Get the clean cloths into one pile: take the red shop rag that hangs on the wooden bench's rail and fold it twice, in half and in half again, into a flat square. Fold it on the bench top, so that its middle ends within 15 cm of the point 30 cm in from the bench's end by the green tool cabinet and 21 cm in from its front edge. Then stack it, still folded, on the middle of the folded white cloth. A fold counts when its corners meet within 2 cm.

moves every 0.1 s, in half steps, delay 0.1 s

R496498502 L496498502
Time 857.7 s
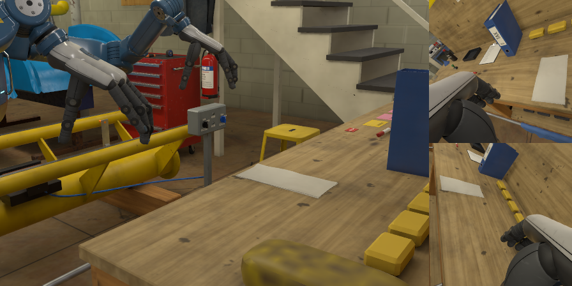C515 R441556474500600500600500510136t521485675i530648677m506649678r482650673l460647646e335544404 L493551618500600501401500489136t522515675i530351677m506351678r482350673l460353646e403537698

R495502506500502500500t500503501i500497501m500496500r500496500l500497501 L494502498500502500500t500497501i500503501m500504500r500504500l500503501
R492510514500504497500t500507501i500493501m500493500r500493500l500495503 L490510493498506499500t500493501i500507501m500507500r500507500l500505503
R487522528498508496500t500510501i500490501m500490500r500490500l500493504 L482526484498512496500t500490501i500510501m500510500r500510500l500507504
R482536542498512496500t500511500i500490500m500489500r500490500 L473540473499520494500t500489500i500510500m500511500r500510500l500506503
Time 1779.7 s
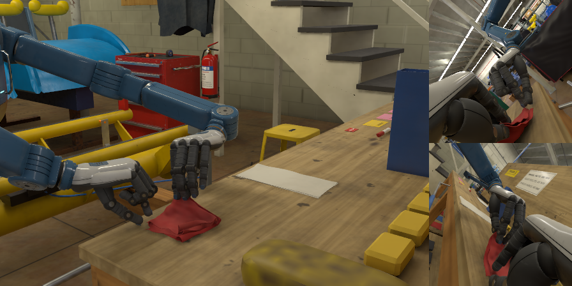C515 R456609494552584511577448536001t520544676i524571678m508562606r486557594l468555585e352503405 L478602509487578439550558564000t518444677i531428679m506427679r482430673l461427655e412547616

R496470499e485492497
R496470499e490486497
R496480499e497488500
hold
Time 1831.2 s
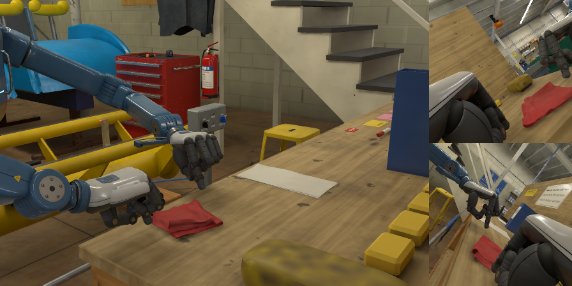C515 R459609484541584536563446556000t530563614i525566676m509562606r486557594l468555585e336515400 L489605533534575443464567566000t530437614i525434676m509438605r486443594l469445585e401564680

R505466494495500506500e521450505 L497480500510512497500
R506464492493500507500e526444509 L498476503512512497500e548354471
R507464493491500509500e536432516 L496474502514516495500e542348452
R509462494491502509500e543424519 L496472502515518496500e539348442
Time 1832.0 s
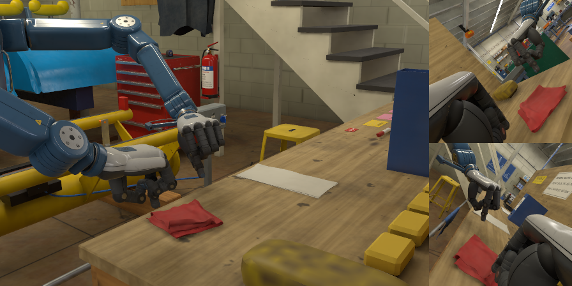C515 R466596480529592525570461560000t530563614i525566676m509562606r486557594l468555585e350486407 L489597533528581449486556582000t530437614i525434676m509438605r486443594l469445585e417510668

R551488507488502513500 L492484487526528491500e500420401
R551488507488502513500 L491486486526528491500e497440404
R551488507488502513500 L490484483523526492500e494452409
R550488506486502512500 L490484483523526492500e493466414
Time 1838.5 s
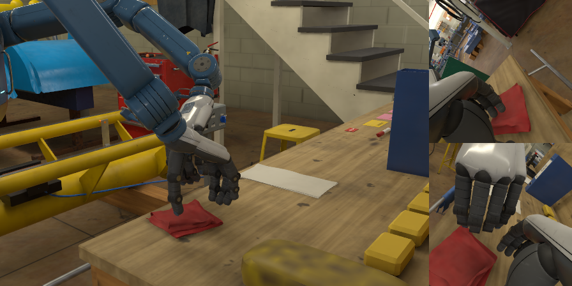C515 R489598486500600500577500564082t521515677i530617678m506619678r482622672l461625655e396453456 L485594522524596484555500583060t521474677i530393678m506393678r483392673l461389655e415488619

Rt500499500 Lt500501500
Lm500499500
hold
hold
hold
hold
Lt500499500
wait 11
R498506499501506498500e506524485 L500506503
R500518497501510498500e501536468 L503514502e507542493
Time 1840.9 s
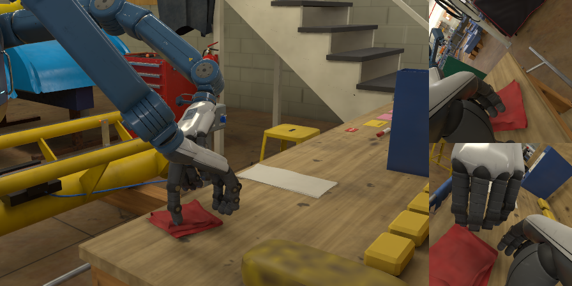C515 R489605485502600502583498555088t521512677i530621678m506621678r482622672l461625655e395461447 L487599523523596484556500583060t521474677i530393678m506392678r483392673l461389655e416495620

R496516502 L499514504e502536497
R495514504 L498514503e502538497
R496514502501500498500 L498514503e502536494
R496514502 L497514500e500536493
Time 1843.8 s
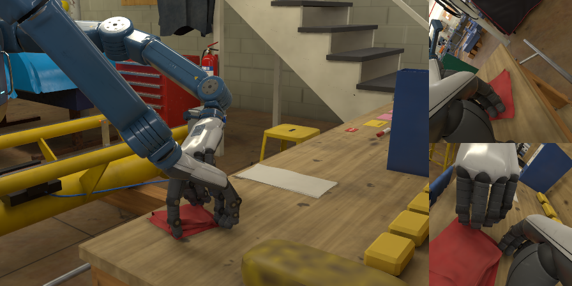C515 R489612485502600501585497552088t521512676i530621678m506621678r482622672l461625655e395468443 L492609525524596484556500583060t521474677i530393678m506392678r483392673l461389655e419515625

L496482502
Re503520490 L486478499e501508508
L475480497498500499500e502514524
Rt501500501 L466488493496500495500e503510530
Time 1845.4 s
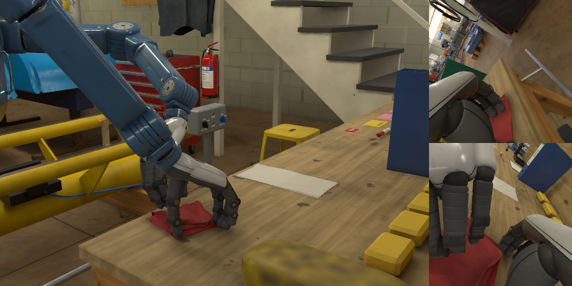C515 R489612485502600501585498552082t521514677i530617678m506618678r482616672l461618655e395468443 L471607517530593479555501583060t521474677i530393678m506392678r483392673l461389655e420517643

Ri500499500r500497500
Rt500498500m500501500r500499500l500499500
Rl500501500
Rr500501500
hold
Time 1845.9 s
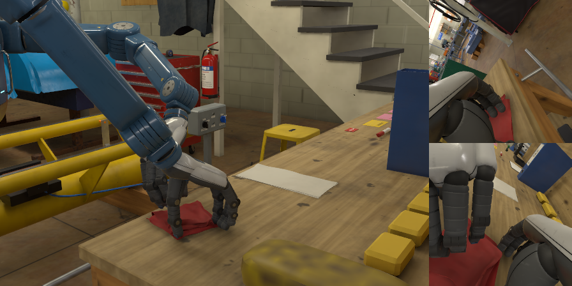C515 R489612485502600501585498552083t521513677i530616678m506618678r482613672l461616655e395468443 L471607517530593479555501583060t521474677i530393678m506392678r483392673l461389655e420517643

hold
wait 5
L497502500
L500508500e499532492
L501512498e498536489
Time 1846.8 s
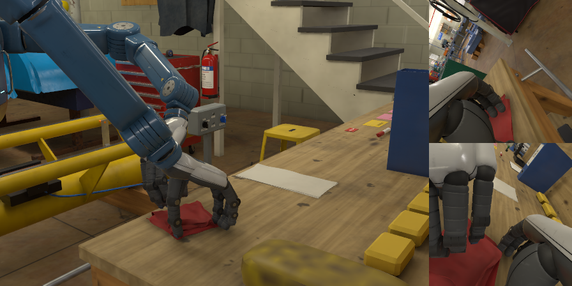C515 R489612485502600501585497552083t521513677i530616678m506618678r482614672l461617655e395468443 L471608517530593479555501583060t521474677i530393678m506392678r483392673l461389655e420518643

L501512498e497536490
L498510499e498534489
L497512500e496532495
L497508500e496528495
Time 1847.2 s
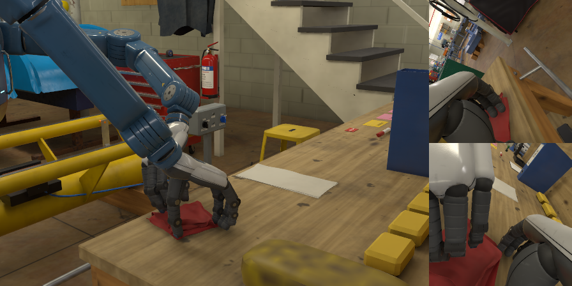C515 R489612485502600501585498552083t521513677i530616678m506618678r482614672l461617655e395468443 L472611517530593479555501583060t521474677i530393678m506392678r483392673l461389655e419524642

L496504502e499526492
L494504501e499518492
L493504500i501499501e499514492
L493504500i501498501e499516487
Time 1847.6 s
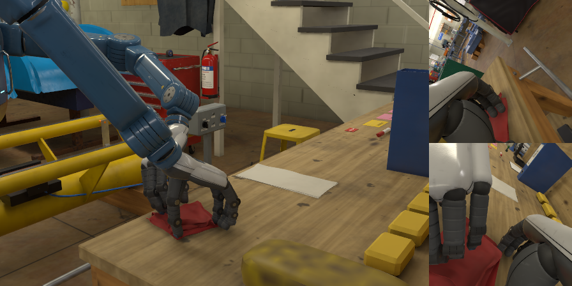C515 R489612485502600501585497552083t521513677i530616678m506618678r482614672l461617655e395468443 L471612516530593479555501583059t521474677i529395677m506392678r483392673l461389655e419527643

L491504499i501496501e498520489
L491504499i502495501e498524489
L490504497e498524489
L491504499i502494501
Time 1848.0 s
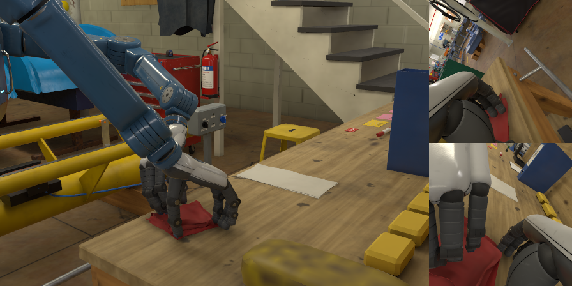C515 R489612485502600501585497552083t521513677i530616678m506618678r482614672l461617655e395468443 L471611516530593479555501584058t521474677i529396678m506392678r483392673l461389655e419529644

L491506499
Li501493501
hold
Li501492500
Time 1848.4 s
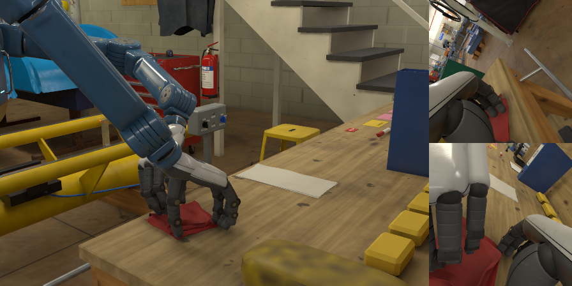C515 R489612485502600501585497552083t521513677i530616678m506618678r482614672l461617655e395468443 L470611515530593479555502584059t521474677i530396678m506392678r483392673l461389655e419530644

hold
Li502492501
hold
L497504500
L497500500i501494501
L494492501
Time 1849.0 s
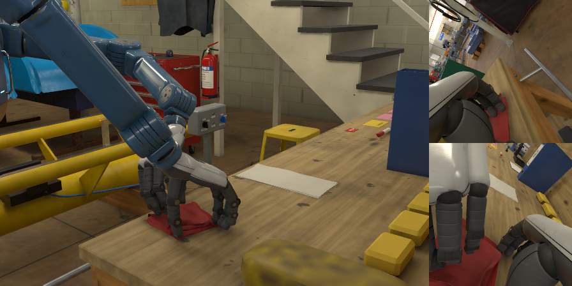C515 R489612485502600501585497552083t521513677i530616678m506618678r482614672l461617655e395468443 L470611515530593478555502584060t521474677i530392678m506392678r483392673l461389655e419531644

L496484502
L500476503i500499500
L512472511i499504499
L524470522i499506499
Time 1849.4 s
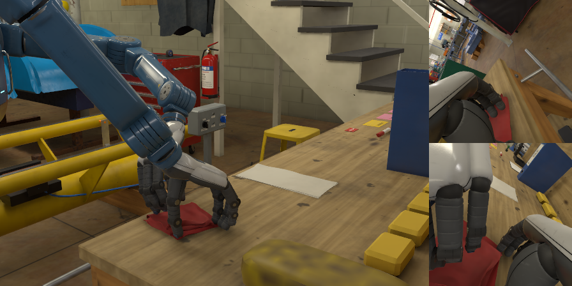C515 R489612485502600501585498552083t521513677i530616678m506618678r482614672l461617655e395468443 L470609515530593479555501583063t521474677i531387679m506392678r483392673l461389655e419528644

L536470528
L539470531
L539470531
Ri500501500 L541472532
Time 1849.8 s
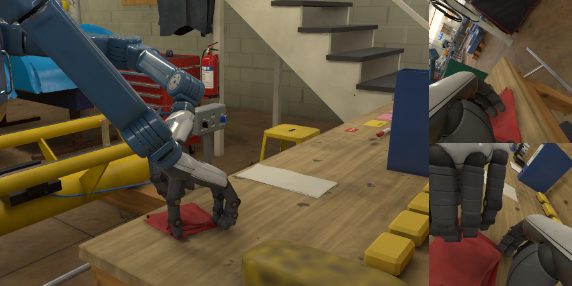C515 R489612485502600501585497552083t521513677i530616678m506618678r482614672l461617655e395468443 L477603521530593479555501583060t521474677i530393678m506392678r483392673l461389655e419526646

L535476527
L525480520
L512490511
hold
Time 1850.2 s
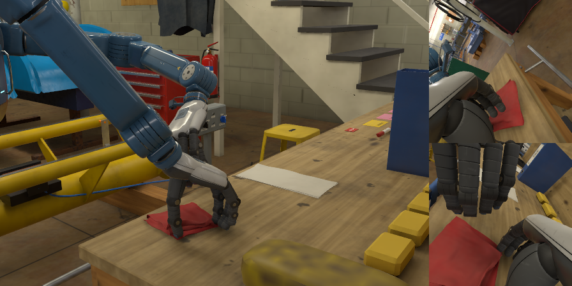C515 R489612485502600501585497552084t521513677i530617678m506618678r482614672l461617655e395468443 L485598526530593479555501583060t521474677i530393678m506392678r483392673l461389655e419525647

hold
hold
R496498502
R494488501 L498498503
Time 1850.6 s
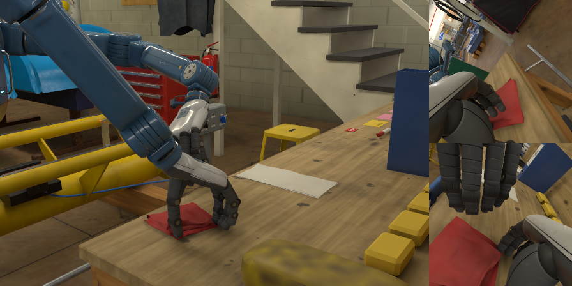C515 R489612485502600501585497552084t521513677i530617678m506618678r482614672l461617655e395468443 L485597527530593479555501583060t521474677i530393678m506392678r483392673l461389655e419525647

R494476501
R493466500502500497500
R494474501
hold
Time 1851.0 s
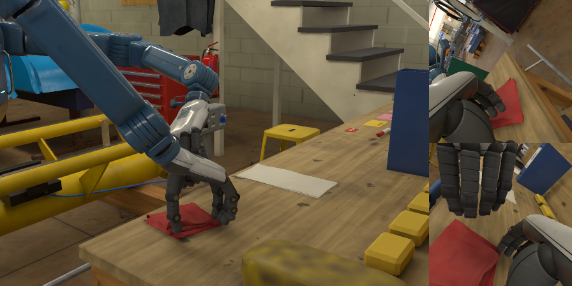C515 R489608485504600502585496552084t521513677i530617678m506618678r482614672l461617655e392466441 L485598527530593479555501583060t521474677i530393678m506392678r483392673l461389655e419525647

R499498502 L499498502
hold
hold
hold
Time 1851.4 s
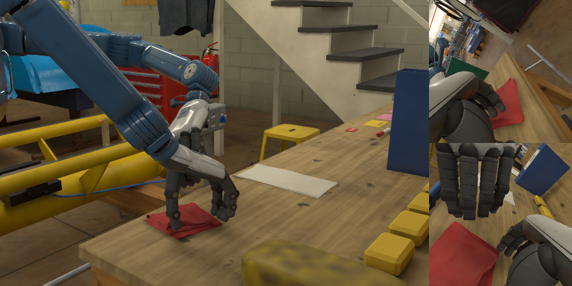C515 R489607485504600503585495552084t521513677i530617678m506618678r482614672l461617655e392465441 L485598527530593479555501583060t521474677i530393678m506392678r483392673l461389655e419525647

L496496502
Re507512500
hold
Re505514496
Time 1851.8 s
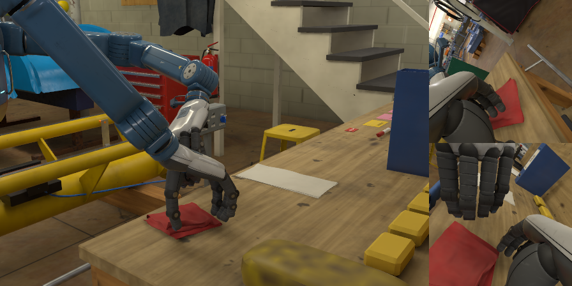C515 R489607485504600502585496552084t521513677i530617678m506618678r482614672l461617655e392465441 L485597527530593479555501583060t521474677i530393678m506392678r483392673l461389655e419524647

hold
Re505514496
hold
Re505514496
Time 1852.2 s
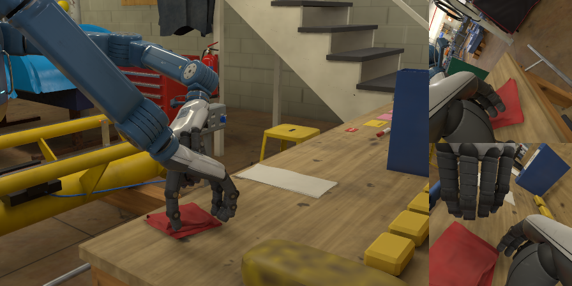C515 R489607485504600502585496552084t521512677i530617678m506618678r482614672l461617655e391467439 L485597527530593479555501583060t521474677i530393678m506392678r483392673l461389655e419525647

hold
Re504516495
hold
Re504516495
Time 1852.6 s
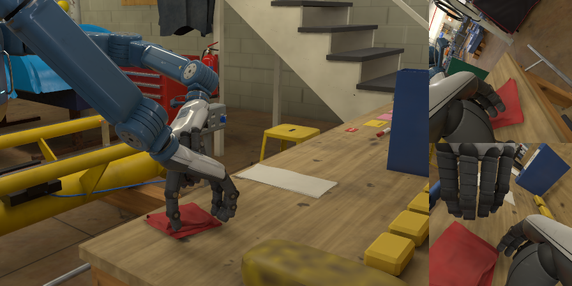C515 R489607484504600502585496552084t521512677i530617678m506618678r482614672l461617655e390468438 L485598527530593479555501583060t521474677i530393678m506392678r483392673l461389655e419525647

hold
Re505518494
hold
Re503518492
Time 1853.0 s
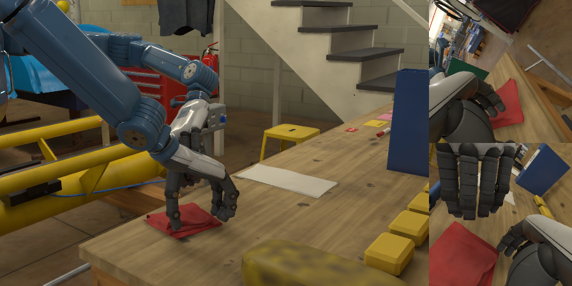C515 R489607485504600502585496552084t521512677i530617678m506618678r482614672l461617655e389469436 L485597527530593479555501583060t521474677i530393678m506392678r483392673l461389655e419525647

hold
Re501520491
Re500520490
Re500520490
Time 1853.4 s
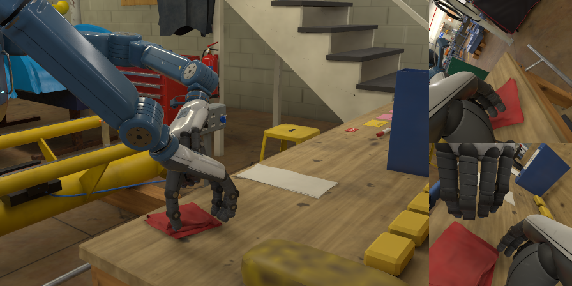C515 R489607484504600503585496552084t521512677i530617678m506618678r482614672l461617655e388470435 L485598527530593479555501583060t521474677i530393678m506392678r483392673l461389655e419525647

Re501524488
Re498524486
Re497530483
Re496530482
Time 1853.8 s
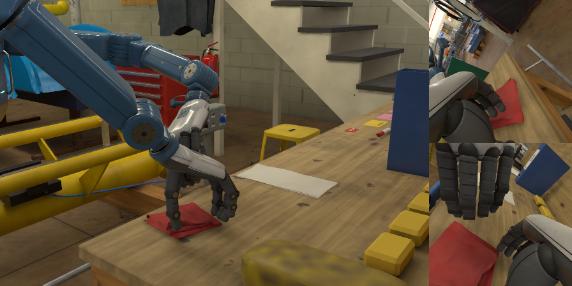C515 R489607484504600502585496552084t521512677i530617678m506618678r482614672l461617655e387472433 L485597527530593479555501583060t521474677i530393678m506392678r483392673l461389655e419525647

R489484495501500496500t500503500i500497500m500496500r500497500l500496500e477526471
R473464483507500487500t500507500i500493500m500493500r500493500l500493500e443522449
R455452473511500481500t500510500i500490500m500490500r500490500l500490500e413528430
R447448467514500478500t500511500i500489500m500489500r500489500l500489500
